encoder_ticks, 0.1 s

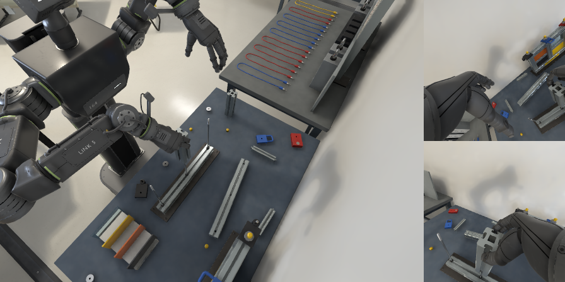R joints 103 41 -90 122 66 -64 99, 483 -10 360, -2 48 -88, 100 1 -1, 33, tips 13 11 104, 20 57 106, 5 57 105, -9 36 47, -18 35 43. L joints 158 34 -121 100 113 -74 56, 470 130 561, 0 0 -100, -100 0 0, 81, tips 13 10 103, 18 -89 104, 3 -90 105, -11 -90 102, -24 -88 86. Torso joints 721. Base. Camera 752 -269 965, -26 44 -86, 83 55 2
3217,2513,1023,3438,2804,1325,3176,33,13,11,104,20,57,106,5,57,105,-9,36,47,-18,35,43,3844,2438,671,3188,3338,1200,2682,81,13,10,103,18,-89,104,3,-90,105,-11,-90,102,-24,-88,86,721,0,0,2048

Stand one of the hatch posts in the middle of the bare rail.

3142,2516,974,3458,2682,1361,3221,18,14,30,101,19,46,103,5,47,101,-9,36,47,-18,35,43,3844,2439,670,3190,3337,1201,2684,81,13,10,103,18,-89,104,3,-90,105,-11,-90,102,-24,-88,86,722,0,0,2048
